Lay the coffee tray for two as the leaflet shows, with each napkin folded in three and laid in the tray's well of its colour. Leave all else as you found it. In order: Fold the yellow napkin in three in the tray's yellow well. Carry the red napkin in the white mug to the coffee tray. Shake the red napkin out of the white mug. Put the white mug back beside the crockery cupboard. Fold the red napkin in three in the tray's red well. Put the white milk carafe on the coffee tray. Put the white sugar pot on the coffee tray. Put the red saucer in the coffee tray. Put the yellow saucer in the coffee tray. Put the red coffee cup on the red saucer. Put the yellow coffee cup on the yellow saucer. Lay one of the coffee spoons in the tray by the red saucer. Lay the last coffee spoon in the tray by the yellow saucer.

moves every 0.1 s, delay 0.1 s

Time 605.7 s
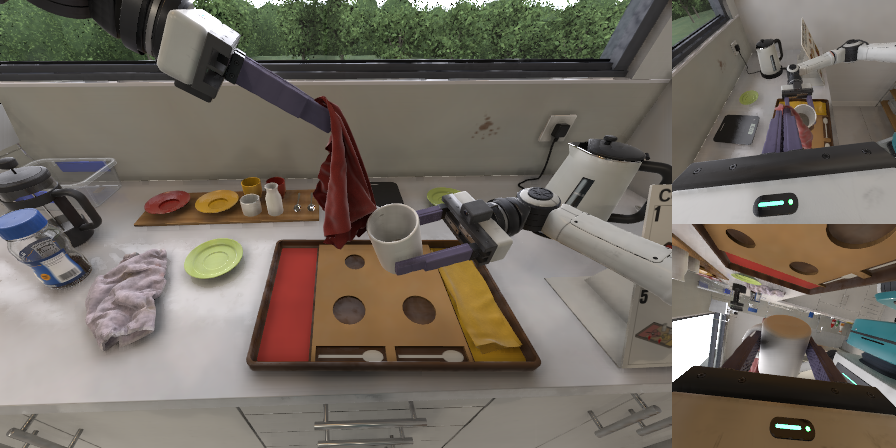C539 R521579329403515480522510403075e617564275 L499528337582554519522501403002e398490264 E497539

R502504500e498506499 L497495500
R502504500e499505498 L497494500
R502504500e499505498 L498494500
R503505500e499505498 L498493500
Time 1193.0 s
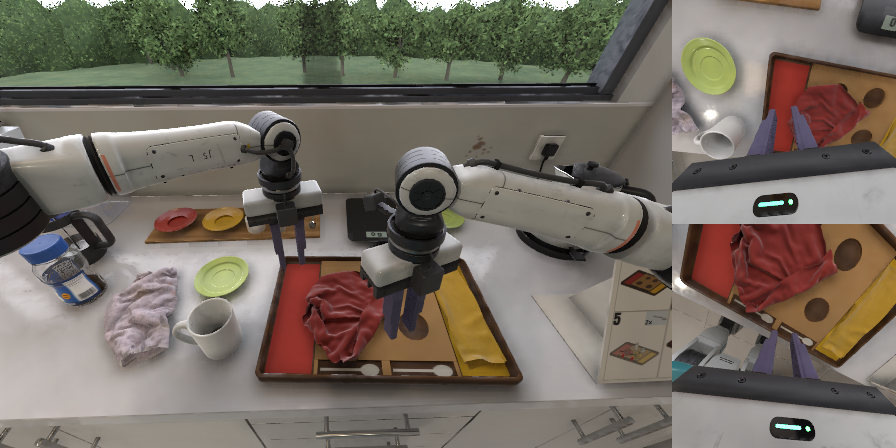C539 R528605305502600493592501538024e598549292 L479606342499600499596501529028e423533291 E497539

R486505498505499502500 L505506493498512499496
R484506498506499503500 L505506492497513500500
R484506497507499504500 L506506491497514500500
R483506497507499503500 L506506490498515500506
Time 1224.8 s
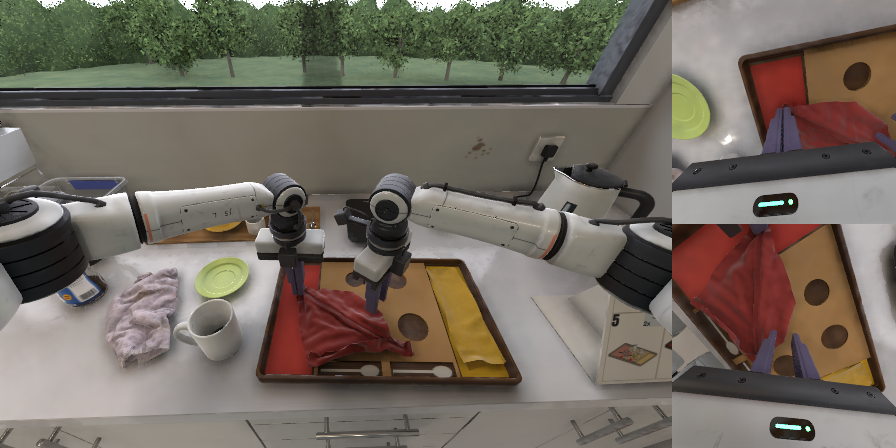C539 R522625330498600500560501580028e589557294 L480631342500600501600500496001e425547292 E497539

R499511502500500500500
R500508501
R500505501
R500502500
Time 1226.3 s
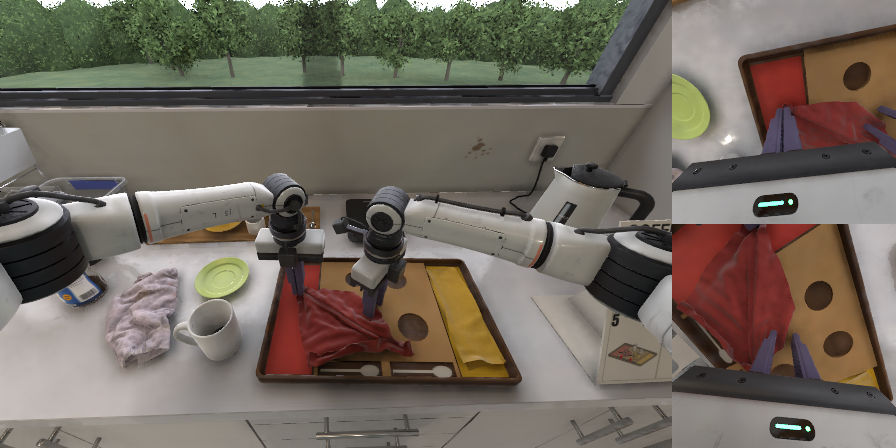C539 R522631331498600500560501580028e588559294 L480631342500600501600500496001e425547292 E497539

R500502500500500500493
hold
hold
R500502500
hold
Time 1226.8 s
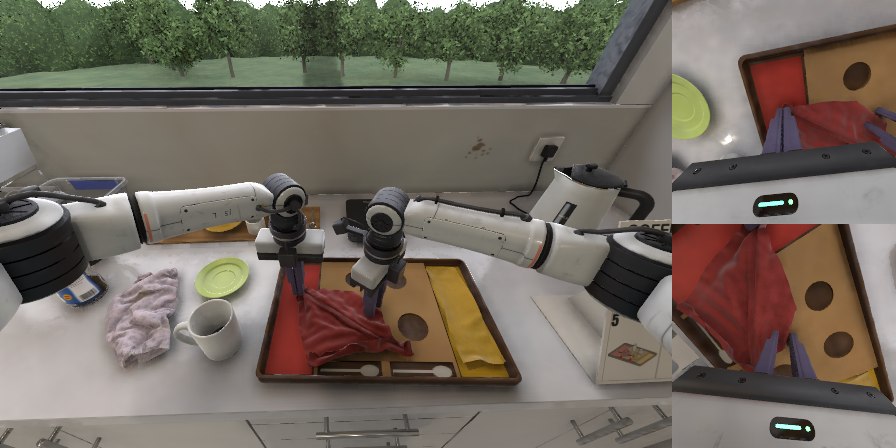C539 R521627337498600500561501579021e587556299 L479628348500600501600500496001e424543298 E497539

hold
R500502500500500500493
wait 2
R501503501
R501503501500500500494
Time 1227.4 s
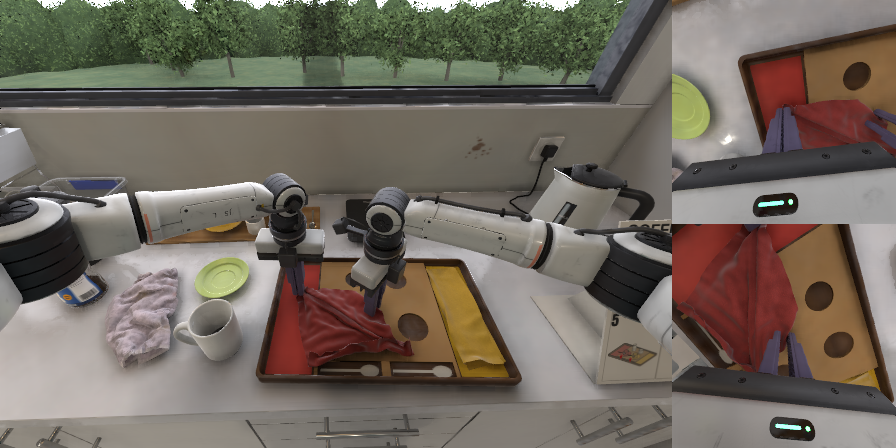C539 R521627337498600500561501580014e587556299 L479628348500600501600500496001e424543298 E497539

R501502500
hold
hold
R501503500500500499495
hold
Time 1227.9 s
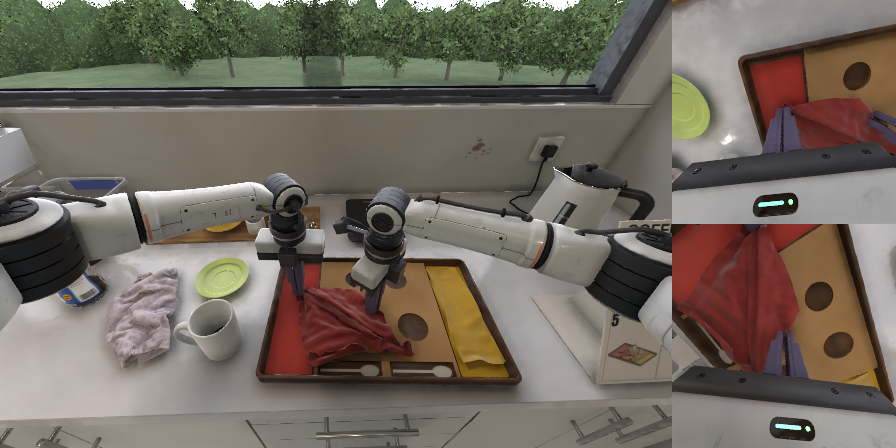C539 R521627337498600500561501580002e587556299 L479628348500600501600500496001e424543298 E497539

hold
R501502500
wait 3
R501503500
hold
hold
R500499500
R500498499
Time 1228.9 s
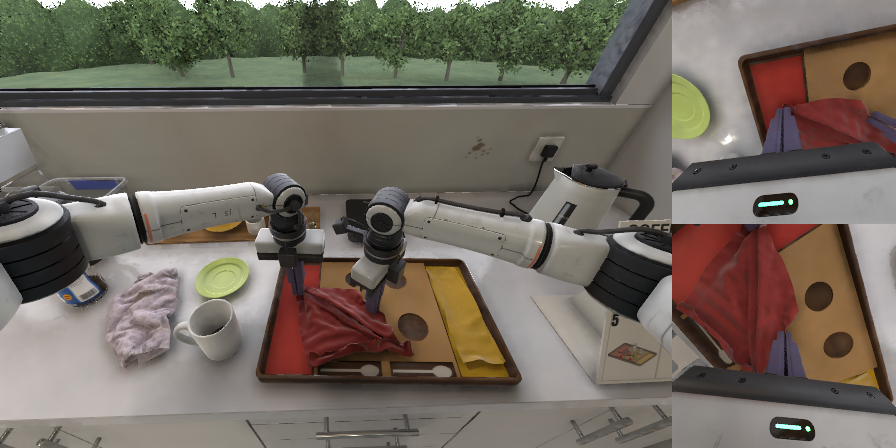C539 R521627337498600500561501579002e587556300 L479628348500600501600500496001e424544298 E497539

R499493498
R499487497
R498484497
R497483497
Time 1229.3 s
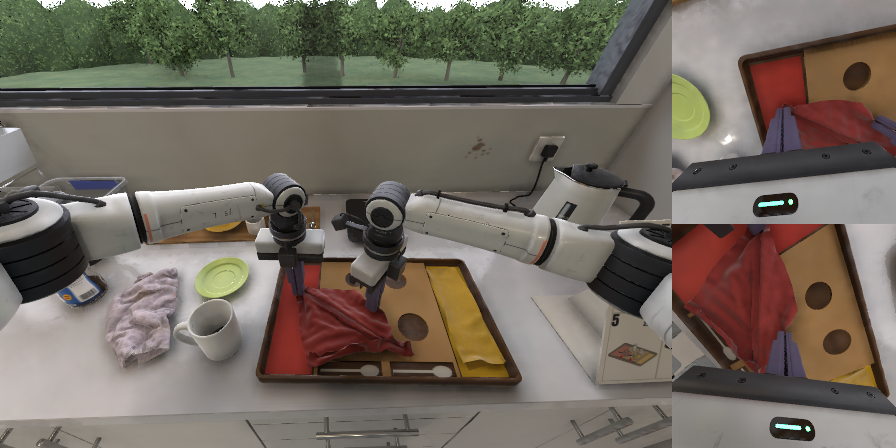C539 R520623336498600500561501580002e587554300 L479628348500600501600500496001e424543298 E497539

R498484498
R498485498
R499490498
R499494499
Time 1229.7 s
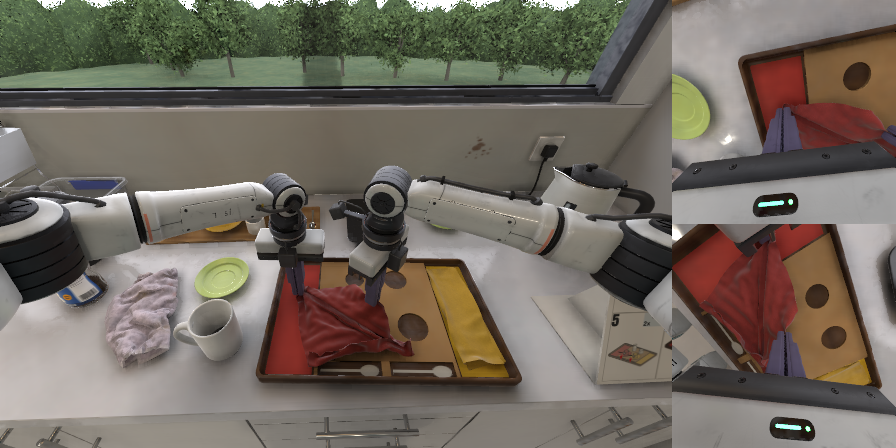C539 R520620329499600500560501580002e588555295 L480631342500600501600500496001e425547292 E497539

R499497500
hold
hold
R499499498499500501500
R496498495498500502500
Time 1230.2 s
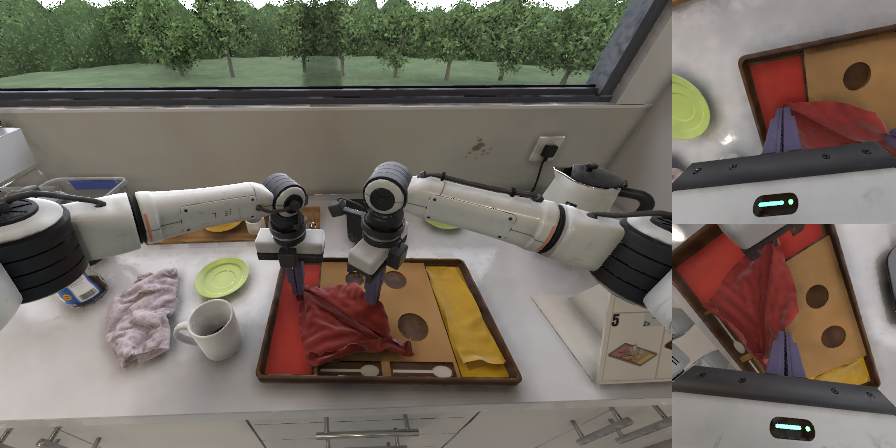C539 R520619329498600500560501580002e588554295 L480631342500600501600500496001e425547292 E497539

R493497491497500503500
R491495487495500504500
R490495486493500504500
R490497486493500505500
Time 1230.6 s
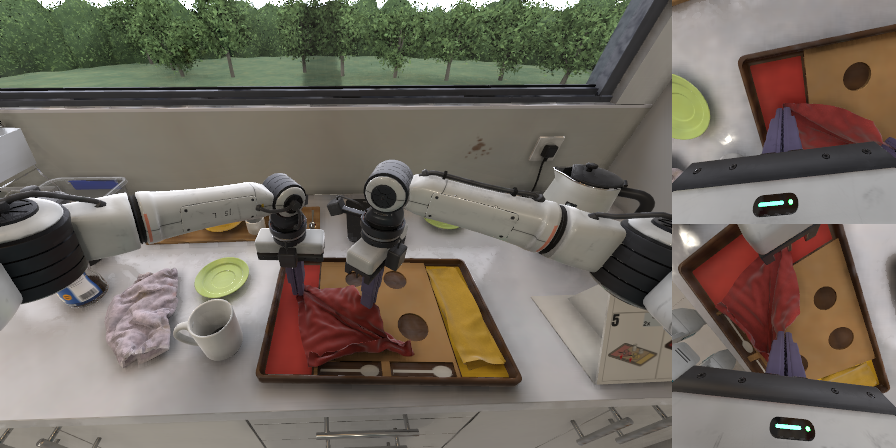C539 R517617325493600494560509579002e588555295 L480631342500600501600500496001e425547292 E497539

R489500485494500505500
R489502485494500504500
R489504486494500504500
R490505487495500504500
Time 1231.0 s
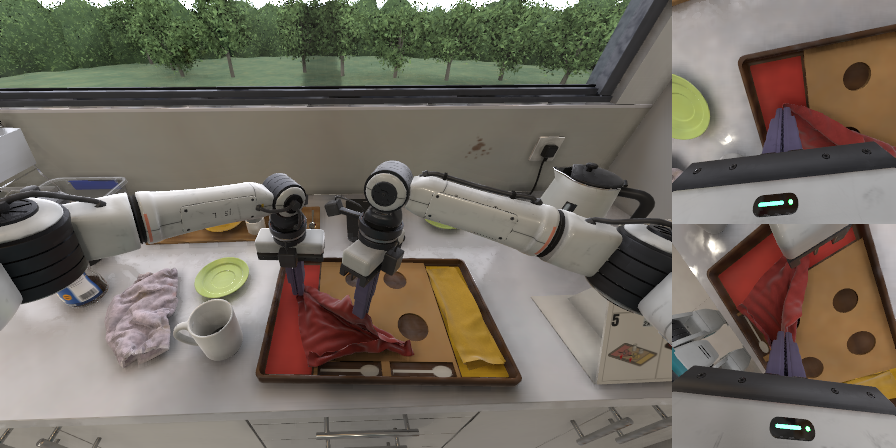C539 R512617318487598484559520578002e587558294 L480631342500600501600500496001e425547292 E497539

R493504490496500503500
R496503494498500502500
hold
R499500499
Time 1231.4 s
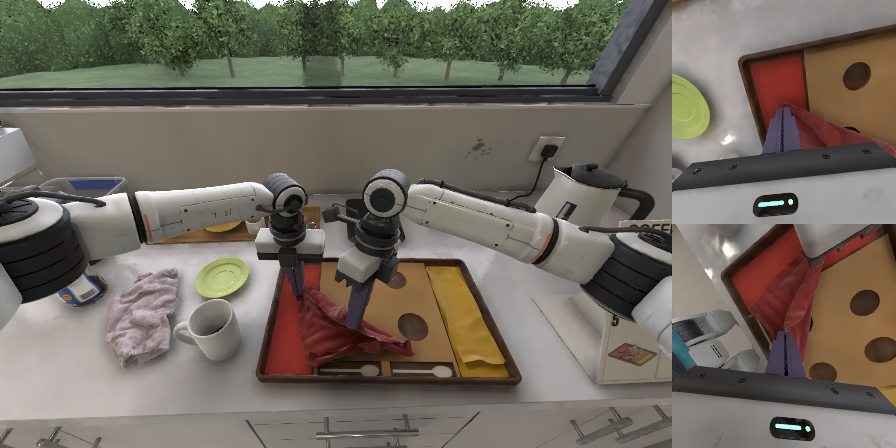C539 R508616320483596480559526577002e586557299 L479628348500600501600500496001e424543298 E497539

hold
hold
R500501500
R499503500
R498506499499500500500
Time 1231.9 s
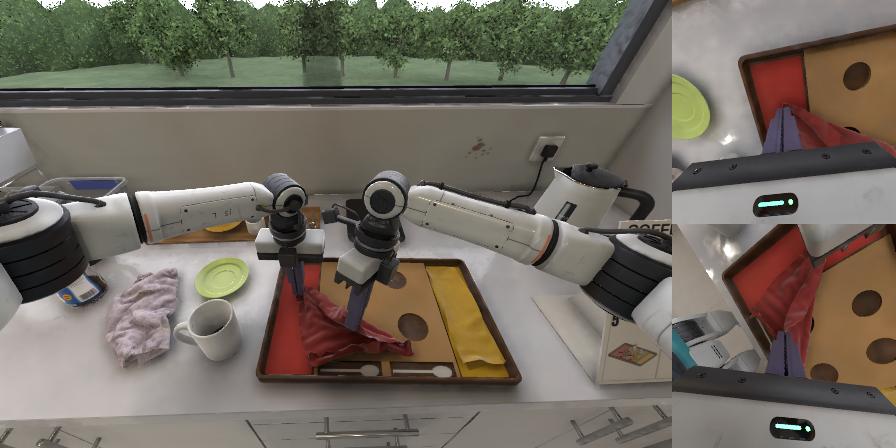C539 R508616320483596480559526577002e586557299 L479628348500600501600500496001e424543298 E497539

R497510497
R497512496e499502500
R498511497
R498507498
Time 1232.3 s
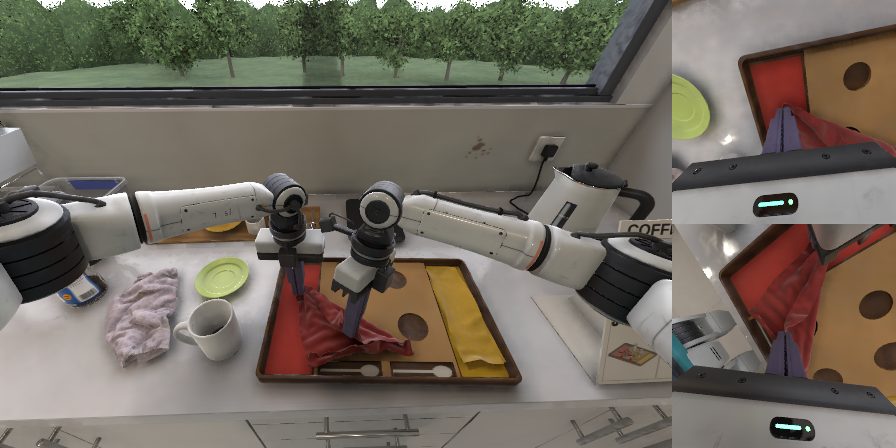C539 R508624313483596479558527577002e586561294 L480631342500600501600500496001e425547292 E497539

R499504499
hold
hold
hold
R500500500500500500524
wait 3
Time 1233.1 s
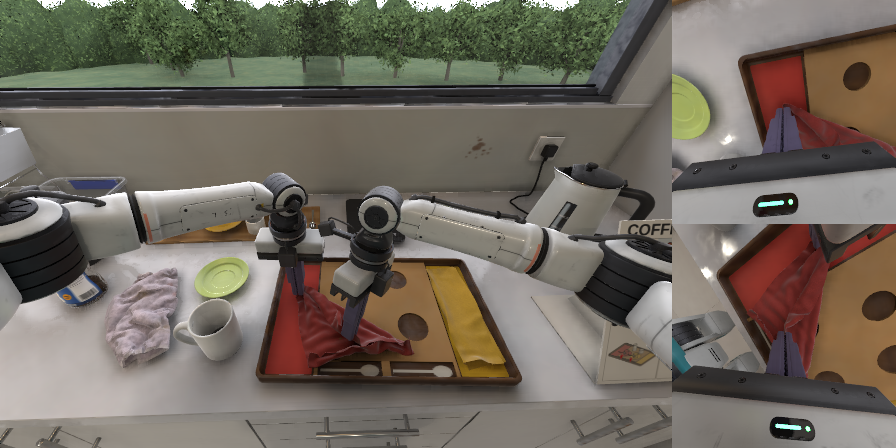C539 R508625313483596479558527577002e586562294 L480631342500600501600500496001e425547292 E497539

hold
hold
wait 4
R501497501
R501493502
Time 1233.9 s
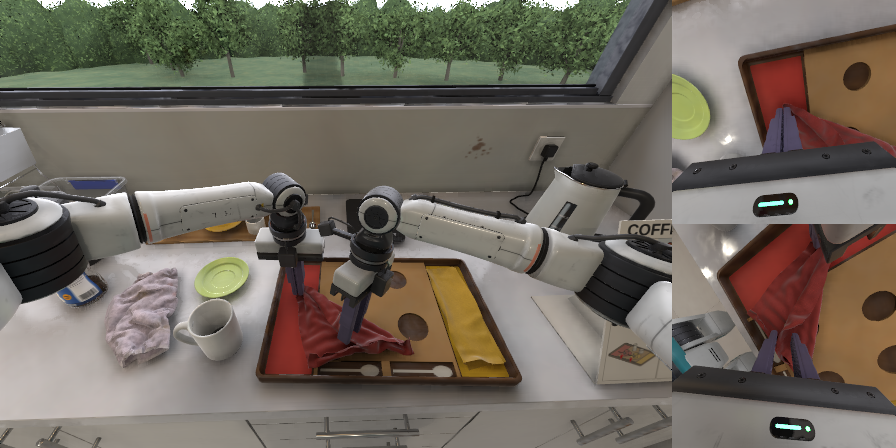C539 R508624313483596479558527577026e586562294 L480631342500600501600500496001e425547292 E497539

R502487503
R502483505
R500485507503500504500
R498491509506499508500
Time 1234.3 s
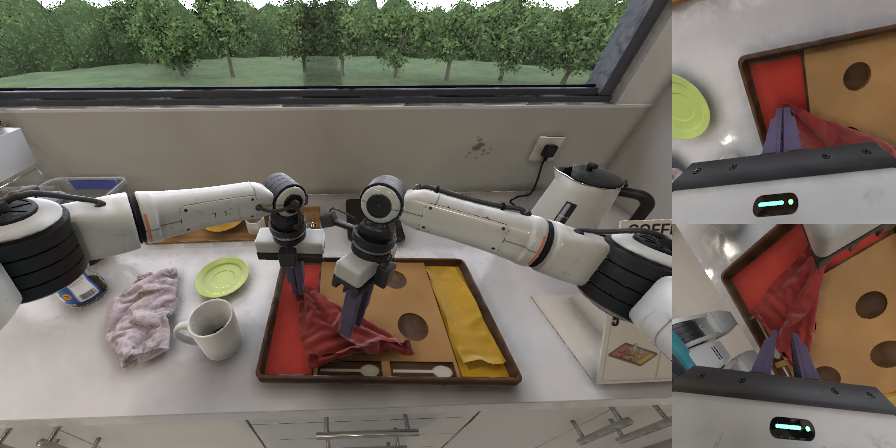C539 R508618315482596480558527577026e588559294 L480631342500600501600500496001e425547292 E497539

R497495510508499510500
R496497510509499511500
R496498509509499510500
R496498509508499509500
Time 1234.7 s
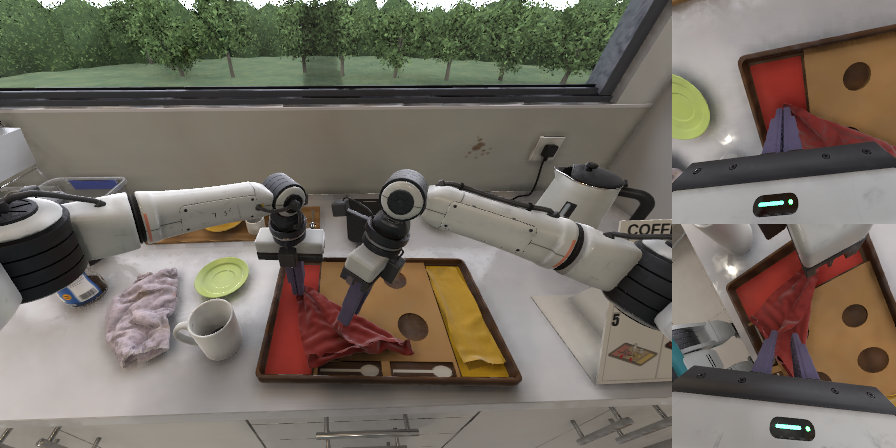C539 R507616319468594491553525581026e596561290 L480631342500600501600500496001e425547292 E497539

R497498507506499507500
R498499504504499505500
hold
hold
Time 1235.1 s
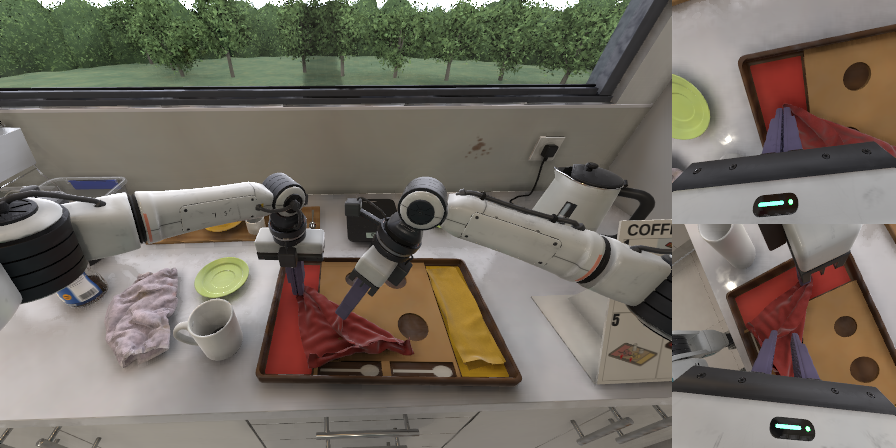C539 R506616321459591498549523584026e599563288 L480631342500600501600500496001e425547292 E497539

R500501501499502500500
R500502501499505500500
R500503501499509499500
R500505501498512498496
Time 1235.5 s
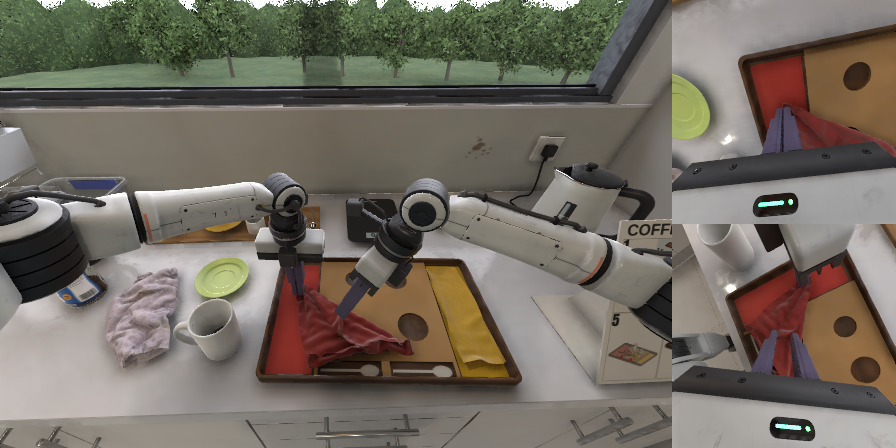C539 R506616322459591500554524581026e599563288 L480631342500600501600500496001e425547292 E497539

R500506501497513498500
R500506501497514499500
R499505501497515499506
R499506502497515498500
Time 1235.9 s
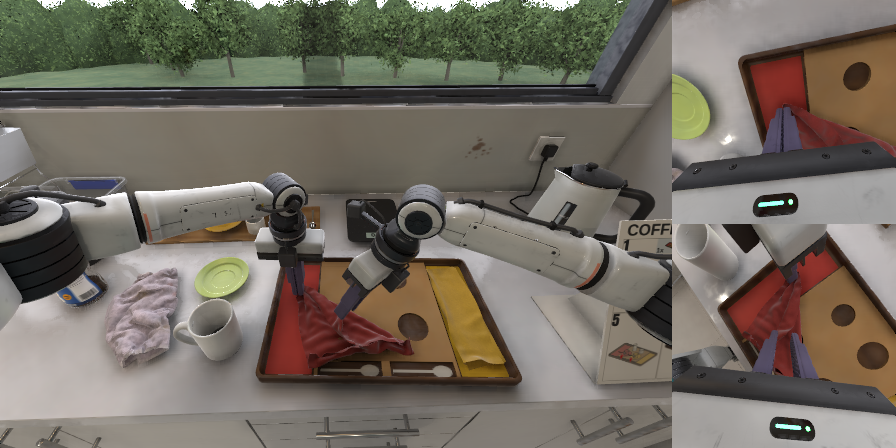C539 R506618322462592504570526567022e598564288 L480631342500600501600500496001e425547292 E497539

R499506502497514498500
R499507501498512499500
R499508501499507499500e498500501
R498508501
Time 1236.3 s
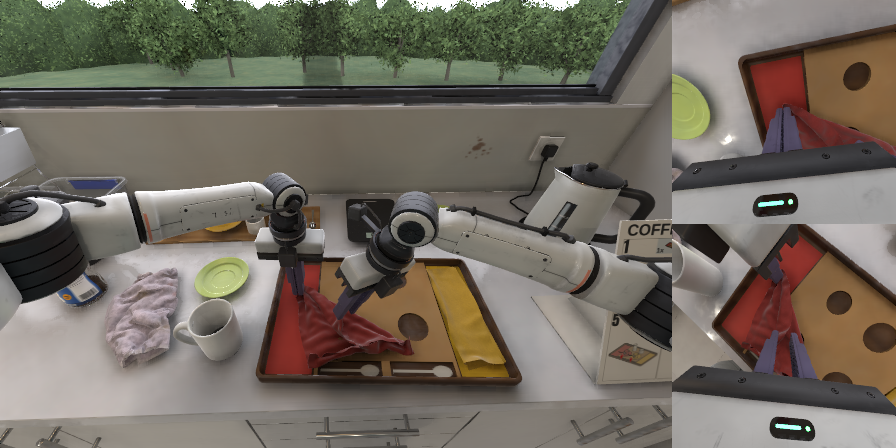C539 R505622323465593508582526551022e597565288 L480631342500600501600500496001e425547292 E497539

R497508501
R497509500
R498506500
R498504500
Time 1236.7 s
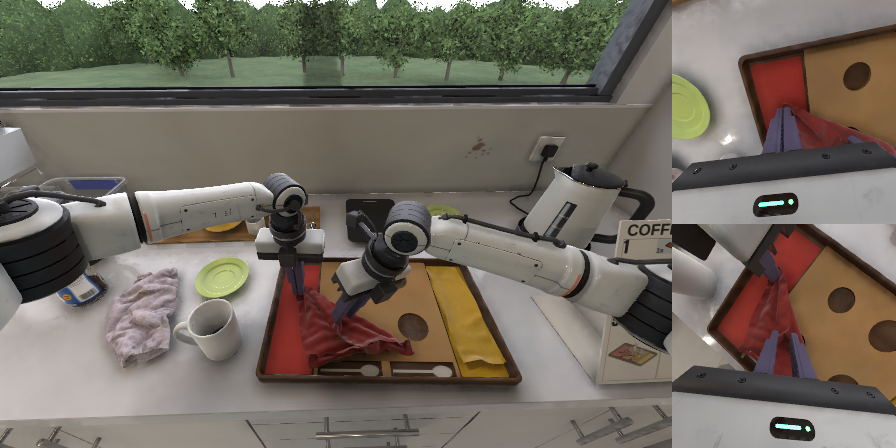C539 R504625323466594508582526550022e596566288 L480631342500600501600500496001e425547292 E497539

hold
hold
hold
R500501501
R499502502
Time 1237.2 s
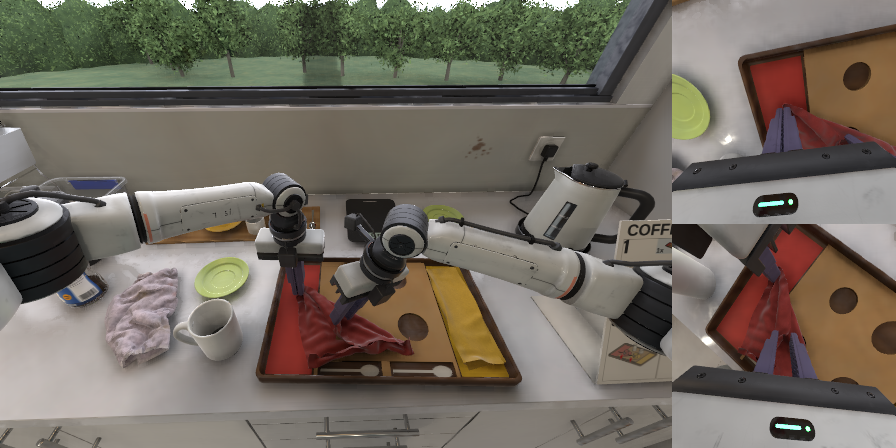C539 R504626323466594508582526551022e595567288 L480631342500600501600500496001e425547292 E497539

R498503504
R498504504
R499504503
R499503503
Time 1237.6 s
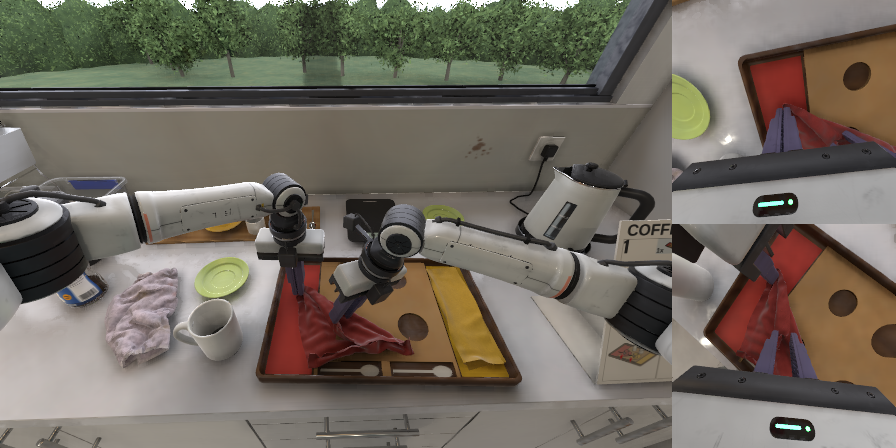C539 R503627325466594507582526550022e594567289 L480631342500600501600500496001e425547292 E497539

hold
hold
hold
R500500500500501500490
R500500500500501500490
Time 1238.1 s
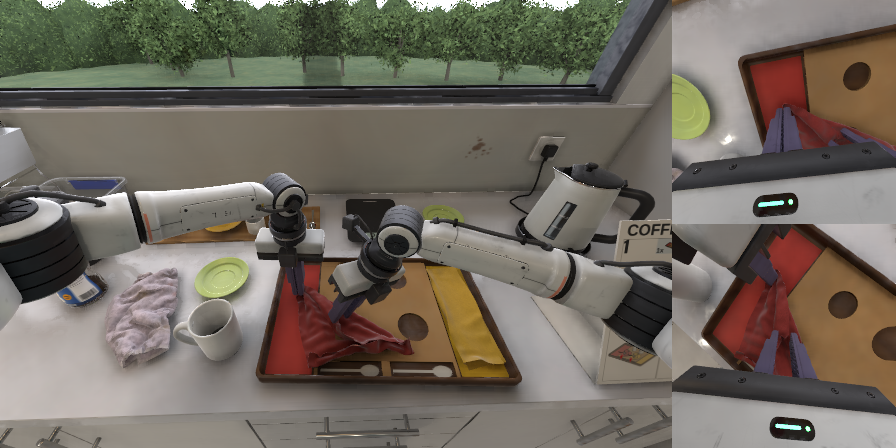C539 R503628325466594508582526550022e594567289 L480631342500600501600500496001e425547292 E497539

R500500500500500500490
hold
R500500500500500500494
R500500500500500500494
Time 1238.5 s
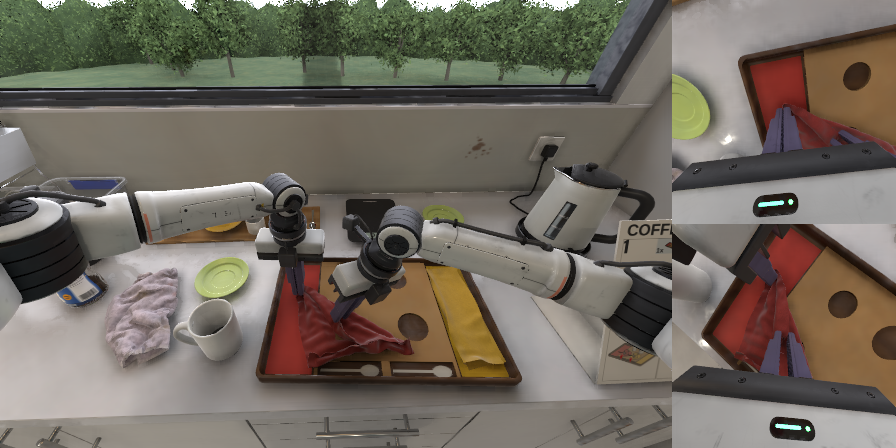C539 R502625331466594508583526550003e593564294 L479628348500600501600500496001e424543298 E497539

R500500500500500500495
hold
hold
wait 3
R501498501
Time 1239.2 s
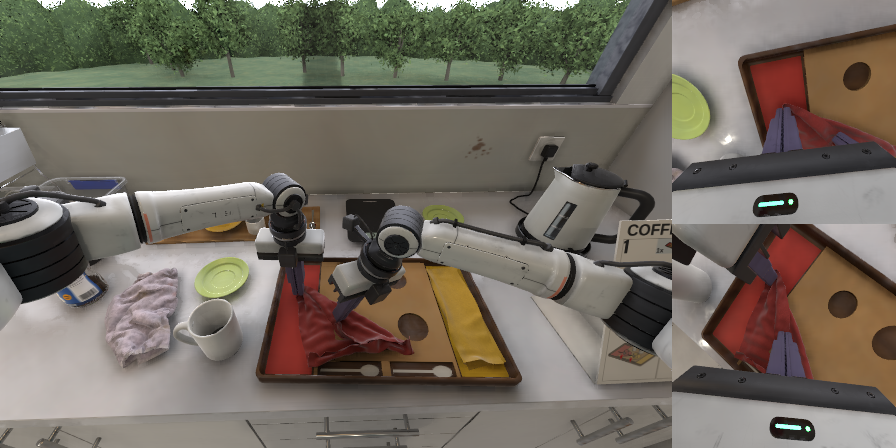C539 R503628325466594508583526550001e594568289 L480631342500600501600500496001e425547292 E497539

R503495502
R506491504
R508488506
R509487506
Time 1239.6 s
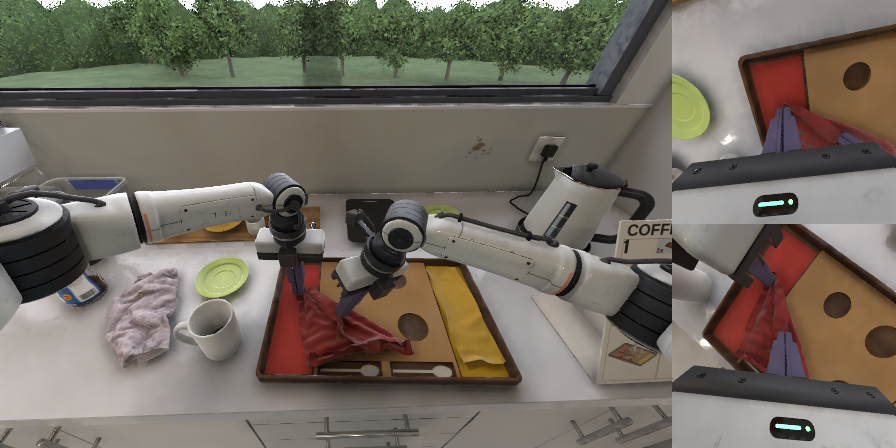C539 R505624327466594508583526550001e595566289 L480631342500600501600500496001e425547292 E497539

R509488506
R506490504
R504493503
hold
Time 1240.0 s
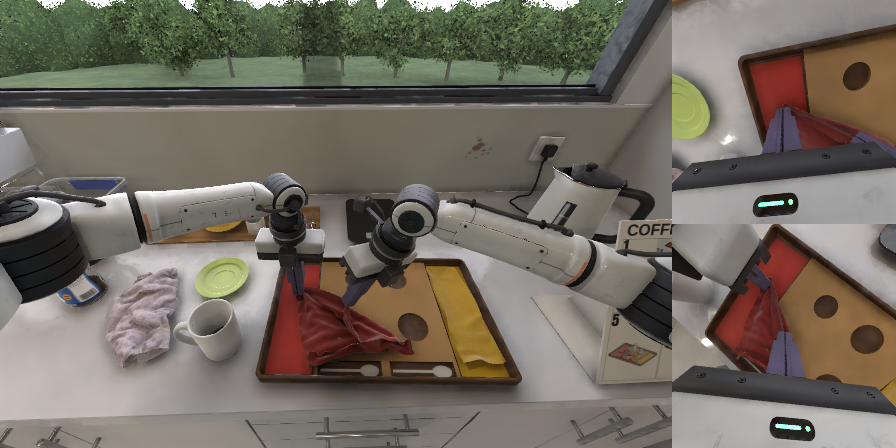C539 R507617335466594508583526550001e596560294 L479628348501600501600500496001e424543298 E497539

hold
R501500500
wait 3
R501500502
R501499505499502499500
R502497509498504498500
